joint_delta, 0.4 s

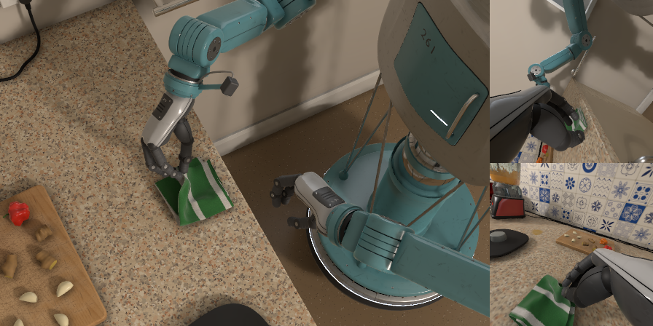R joints 45 12 -22 92 36 -77 33, 590 -72 964, -5 50 -86, 100 9 0, 0, tips 15 41 123, 22 54 125, 4 55 124. L joints 108 50 -118 114 119 -17 -58, 469 86 993, 33 -26 -91, 3 96 -26, 21, tips 15 -29 124, 21 -64 126, 4 -65 126. Torso joints 317. Camera 788 434 2094, -24 -37 -90, -88 47 4

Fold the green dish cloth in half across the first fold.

R547504527378668511330500t501508497i499494498m500499499 L500500500500500500500499t500500500i500499500m500500500
